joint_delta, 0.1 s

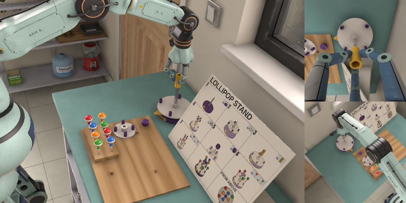R joints 1 56 52 0 67 31, 673 -12 174, 1 -1 -100, 85 -52 1, 16, tips 0 -15 145, 15 8 145, -14 8 145. Torso joints 320. Base. Camera 114 -968 911, 34 71 -61, 92 -38 6

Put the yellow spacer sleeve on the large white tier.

R500503503500494500485t500521487i471486479m530486479 B500500500
